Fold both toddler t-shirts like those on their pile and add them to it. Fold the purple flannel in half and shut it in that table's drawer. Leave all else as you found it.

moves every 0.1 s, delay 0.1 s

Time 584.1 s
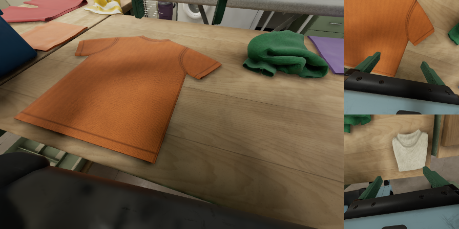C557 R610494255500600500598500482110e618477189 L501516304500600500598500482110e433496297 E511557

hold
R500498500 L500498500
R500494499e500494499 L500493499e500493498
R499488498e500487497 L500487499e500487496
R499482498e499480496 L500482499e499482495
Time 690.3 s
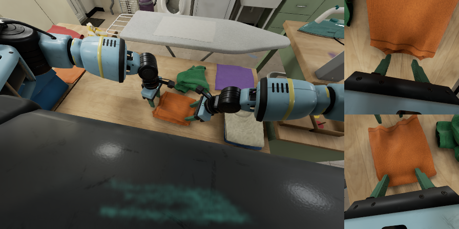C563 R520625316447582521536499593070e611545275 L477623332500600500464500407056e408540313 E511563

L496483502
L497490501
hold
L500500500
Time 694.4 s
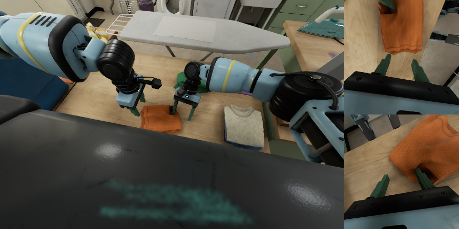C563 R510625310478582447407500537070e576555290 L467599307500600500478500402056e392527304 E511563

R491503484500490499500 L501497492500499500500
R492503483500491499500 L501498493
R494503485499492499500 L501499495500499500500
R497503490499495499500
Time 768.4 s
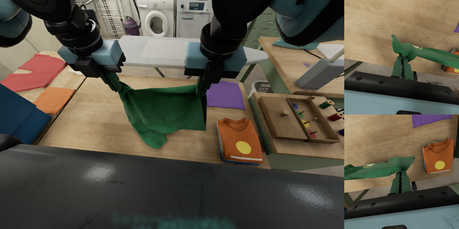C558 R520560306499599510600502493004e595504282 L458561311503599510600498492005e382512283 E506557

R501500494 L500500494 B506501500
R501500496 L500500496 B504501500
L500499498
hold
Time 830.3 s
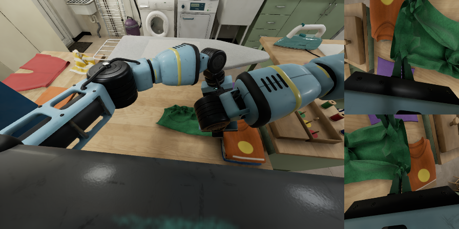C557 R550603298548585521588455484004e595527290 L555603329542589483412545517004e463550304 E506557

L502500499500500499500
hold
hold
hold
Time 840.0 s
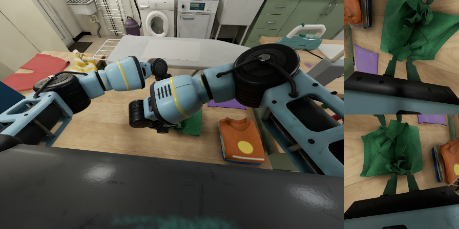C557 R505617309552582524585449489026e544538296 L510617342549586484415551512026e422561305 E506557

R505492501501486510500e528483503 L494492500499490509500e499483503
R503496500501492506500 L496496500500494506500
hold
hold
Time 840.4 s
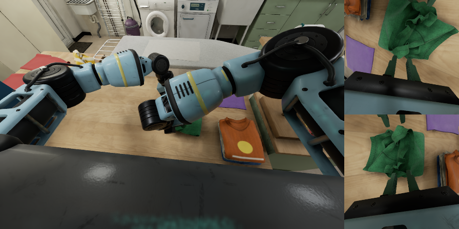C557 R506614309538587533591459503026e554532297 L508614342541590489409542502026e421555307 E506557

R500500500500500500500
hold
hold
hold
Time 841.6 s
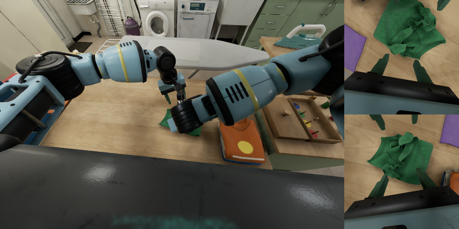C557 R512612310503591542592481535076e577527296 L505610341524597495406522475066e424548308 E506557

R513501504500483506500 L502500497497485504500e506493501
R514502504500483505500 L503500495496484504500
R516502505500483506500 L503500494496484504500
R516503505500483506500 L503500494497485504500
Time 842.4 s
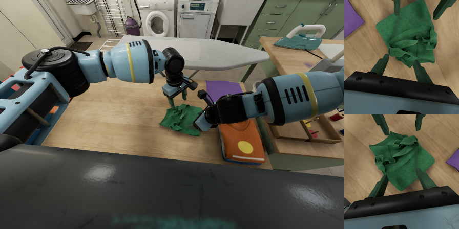C557 R525614314466588533564495577076e608527283 L508611336515599493426507433066e429545309 E506557

R510504506500483505500e516505488 L505500491497484504500
R509504505500484505500e513505490 L505500490497484503500
R508505506501486504500e511508492 L508501488498483501500
R507507506501487503500e509513494 L511503485499483499500
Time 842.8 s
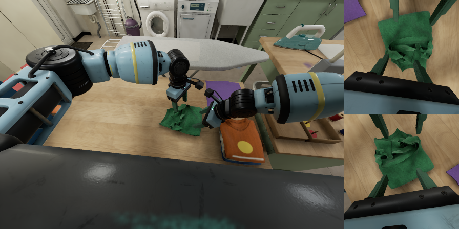C557 R530616317453585523544500590076e615529278 L510611333512599492444500417066e432545309 E506557

R506508506501488503500e509518494 L513503484499482499500
R506509505501488502500e508522494 L514504485499482499500
R505510503501488502500 L514505487499482498500
R503510503501489502500 L511504490499483498500
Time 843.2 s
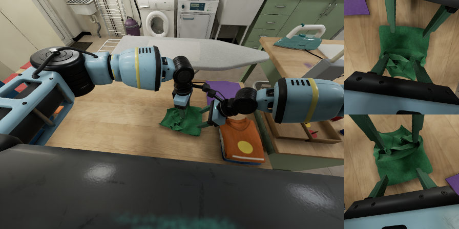C557 R532620320446583515527500596076e619537275 L516613326515599495469500405066e434545309 E506557

R501511502501493501500 L508505493500490499500
R500510501 L506505496500497500500e507499501
R499511501 L505505497
R499512500 L504504498
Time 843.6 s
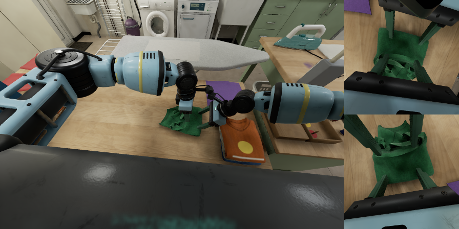C557 R533624320444582511519500598076e619542275 L519614323517599497481500402066e436546309 E506557

R498510500 L502504499
R498508500 L501504499
hold
R500502500
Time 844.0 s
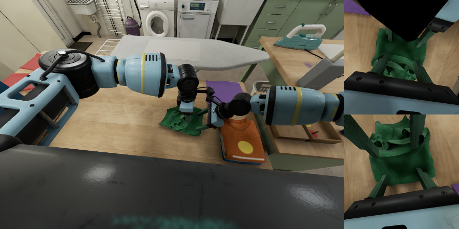C557 R532627320444582511519500598076e618545276 L520616322517599496481500402066e437546309 E506557

hold
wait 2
R500502500499500496500e493492507 L501500501499500496514
R501503500498500491500 L501501501498500492500
R500503500497500488500 L501501501498500490500
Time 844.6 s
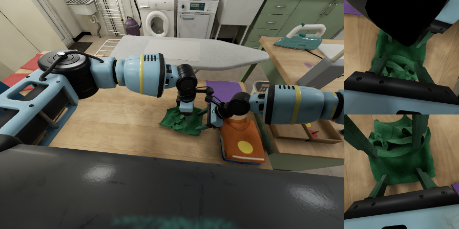C557 R532627320447584511519500598076e617543277 L520616323521598496481500402079e436547309 E506557

R500503500497500488500 L503502500498500489500
R501502500498500490500 L505503499499500492500
R502502500499500493500 L506506499499500496500
R502502499499500496500 L507508498499500498500
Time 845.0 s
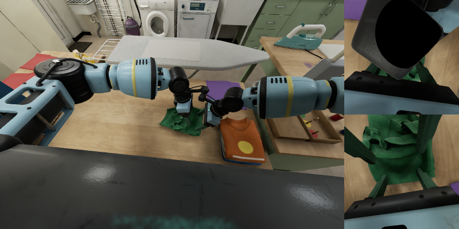C557 R532628320460591508519500598076e611538282 L522617322533594494481500402080e430551308 E506557

R501502500499500497500 L506510498500500498500
L503511499500500499500
L501511499
R501501499 L500510500
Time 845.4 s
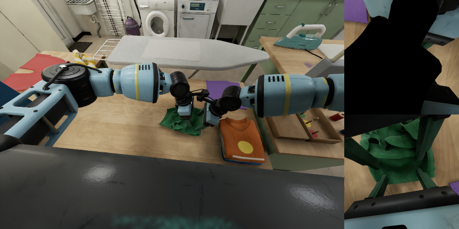C557 R532628320463593507519500598076e609537283 L524621322535593493481500402080e431555308 E506557

L500509501
L498505501
L496502501
L493501502500500501500
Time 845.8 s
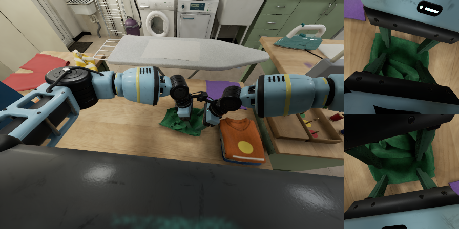C557 R532628320463593507519500598076e609536283 L523624322535593493481500402080e431557307 E506557

L491501502500500502500
L489500503e493494500
L487500503500500501500
L487501503501500501500
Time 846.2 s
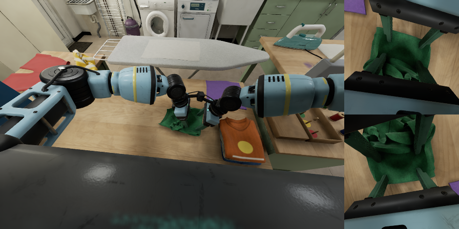C557 R532628320463593507519500598076e609537283 L519625323533594493481500402080e429556308 E506557

L487502502500500502500
L488501503500500502500
L489500504500500502500
L489501503500500502500
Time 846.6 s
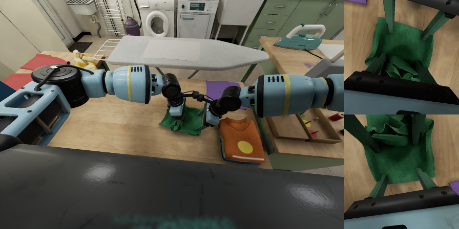C557 R532628320463593507519500598076e609537283 L514625324531595494481500402080e425555307 E506557

L490501502501500503500
L490500503
L490500503500500502500
L489500503500500502500
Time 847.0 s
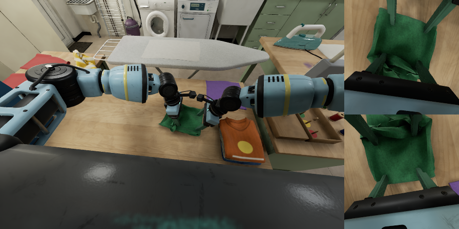C557 R532628320463593507519500598076e609537283 L509625325528596495481500402080e422554307 E506557

L489501503500500503500
L489501503501500503500
L489501503501500503500
L489501503
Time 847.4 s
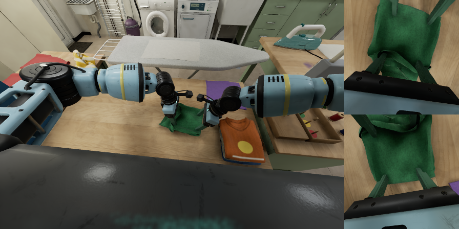C557 R532628320463593507519500598076e609537283 L505625326524597495480500402080e420553307 E506557

L489501503500500502500
L489502502500500503500
L490502502501500503500e498494501
L490502502501500503500
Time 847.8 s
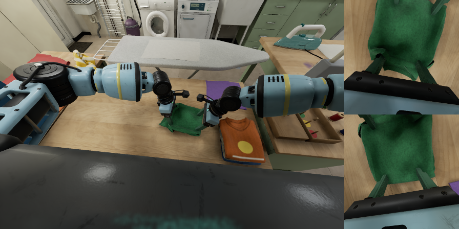C557 R532628320463593507519500598076e609537283 L500626327521598496480500402080e418553306 E506557

L490501503500499503500
L489501503500500503500
L489501503501500502500
L490501502501500502500
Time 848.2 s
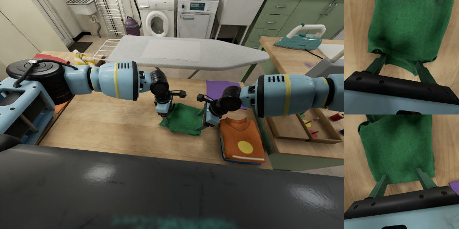C557 R532628320463593507519500598076e609537283 L495626328517599496481500402080e416551306 E506557

L490501502500500503500
L493500502
L496496501500500502500
L498489500501500502500
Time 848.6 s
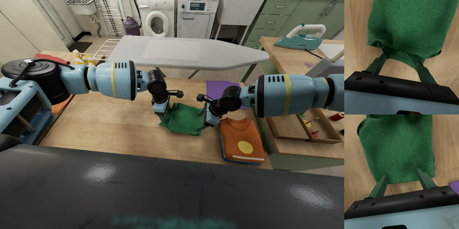C557 R532628320463593507519500598076e609537283 L491626329514599497481499402080e415550306 E506557

L499482499501500502500
L499480500500500502500
L499481500500500502500
L500488500
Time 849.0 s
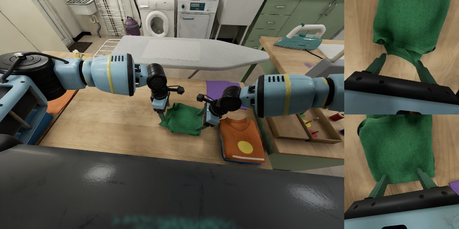C557 R532628320463593507519500598076e609537283 L491619329511599498481500402080e414546306 E506557

hold
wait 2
R501502501 L500500501
R501502502 L500500503 B498500500
R501501505 L501500505 B495500500
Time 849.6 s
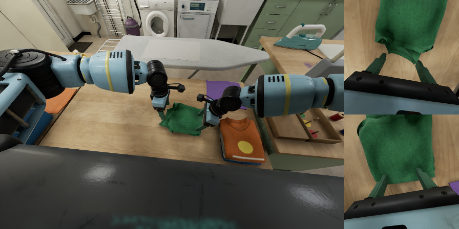C557 R532628320463593507519500598076e609537283 L491617329510599498481500402080e414545306 E506557

R501501507 L501500507 B492500500
R501501509 L501500509e504497501 B490500500
R501501511 L501500511 B489500500
R502501512 L501500513 B488500500
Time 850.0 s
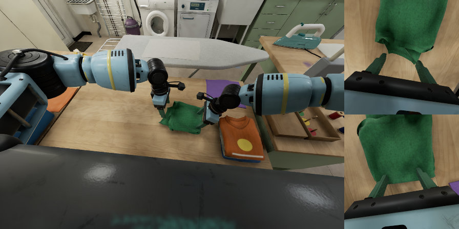C557 R533628323463593507519500598076e608538284 L491617332510599498481500402080e416544307 E506557

R502502513 L501500514 B486500500
R502502515 L502500514 B485500500
R502501515e494502504 L502500514 B485500500
R502501515 L501500515 B485500500
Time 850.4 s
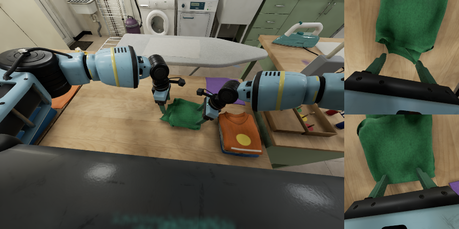C557 R533628329463593507519500598076e607540285 L492617338510599498481500402080e418545307 E506557

R501501515 L501500516 B485500499
R501501514 L502500515 B486500499
R502502513 L502500513 B487500500
R502502512 L501501511 B488500500
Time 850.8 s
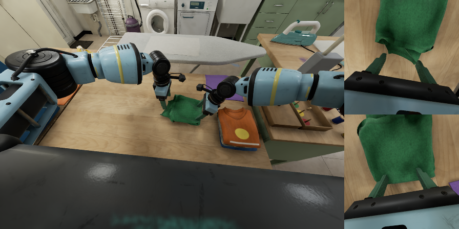C557 R534628336463593507519500598076e604541286 L492617345510599498481500402080e422546308 E506557

R501501510 L501501510 B490500500
R501501507 L501500508 B492500500
R501502505 L500500506 B495500500
R501502503 L500500504 B497500500
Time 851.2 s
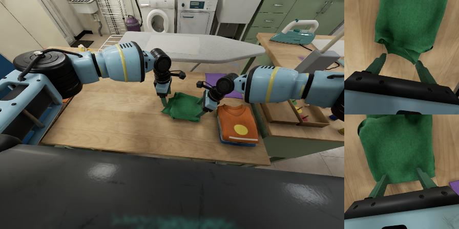C557 R534628340463593507519500598076e603542287 L493617349510599498481500402080e424546309 E506557

hold
R500501500
R500501500
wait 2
R500500500 L509499497500500498500
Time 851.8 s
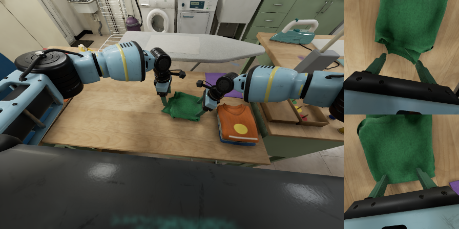C557 R534628341463593507519500598076e602543287 L493617350510599498481500402080e425546308 E506557

L518499494501500496500
R500501500 L524499492501500496500
L525499492501500495500
R500501499 L525501493501500495500
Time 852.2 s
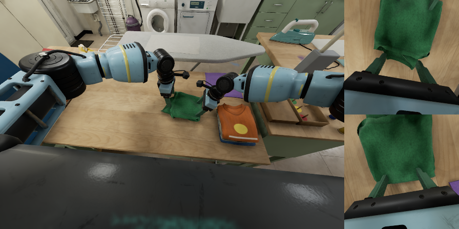C557 R534628341463593507519500598076e602543287 L499616347514599499481502402080e427547309 E506557

L523505494501500495500
L521508496502500495500
L518510497502500496500e508505500
L511510497501500497500
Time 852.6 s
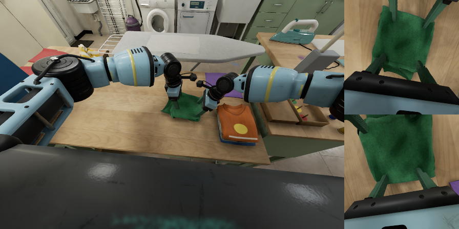C557 R534628340463593507519500598076e602543287 L509618345521598501481505402080e431550309 E506557

L504510499500500498500
L501510500
L501510501
L501510500
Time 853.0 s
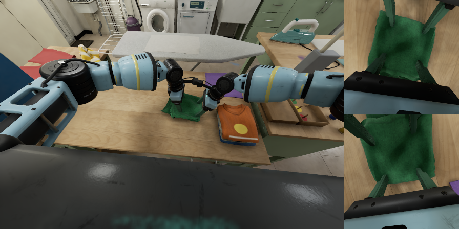C557 R534628340463593507519500598076e603543287 L512622344524597501481506402080e432552308 E506557

L500509500
L499508500
L499506500
L500504500
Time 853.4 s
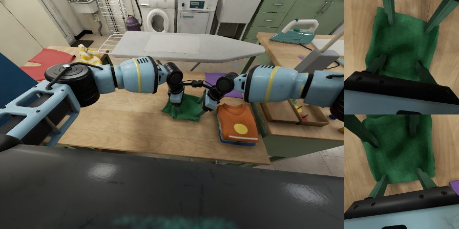C557 R534628340463593507519500598076e603543287 L512626344524597502481506402080e433555308 E506557

hold
hold
hold
hold
R499501498500497500500 L499501496500497500500
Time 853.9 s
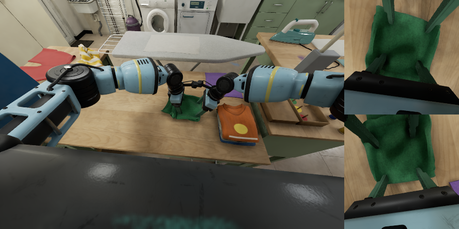C557 R534628340463593507519500598076e603543287 L512627344525597501481506402080e433555308 E506557

R499501497500493500500 L498501492500494500500
R498501495500491500500 L497501489500491500500
R497501494500490500500 L496501486500489500500
R497501493500488500500 L496501485500489500500e489495500
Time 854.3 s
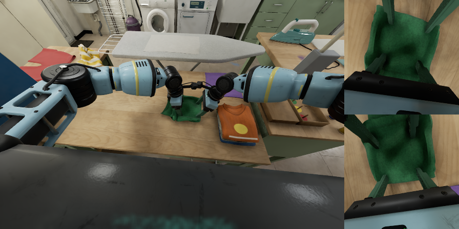C557 R534628339463593504509499600076e603544287 L511627341524597504492506401080e430555308 E506557

R496501493500488500500 L496501484500489500500e491494500
R496501493500488500500 L497501485500488500500
R496501493500488500500 L497501485500488500500
R496501494499488500500 L497501485500489500500
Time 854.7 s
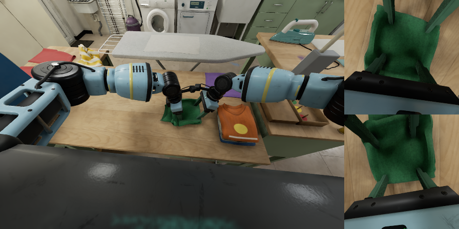C557 R532628336463593497491499600076e602545287 L510627334524597509509507401080e426553308 E506557

R496500495499488500500 L497500486500489500500
R495501496500488500500 L497501487500488500500
R495501496500488500500e492500504 L497501487500488500500
R494501495500489500500 L497501487500489501500
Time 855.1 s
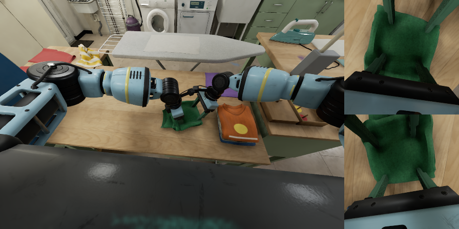C557 R531628334464593491474500597076e600547288 L509627328522597513526507404080e424553307 E506557

R494501495500488500500 L496501486500489501500
R494501495500488500500 L497501486499488500500
R493501495500488500500 L497501488499488500500
R492501495500489500500 L498501488500489500500
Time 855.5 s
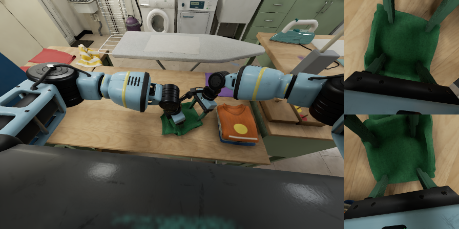C557 R528628332466593485457499590076e597548290 L508627322519597516543506410080e423554307 E506557

R492501495500489500500 L498500488500489500500
R492501494500488500500 L498500487500489500500e502500500
R492500494500488500500 L497501487500489500500
R492501494500489500500 L498501487500489500500
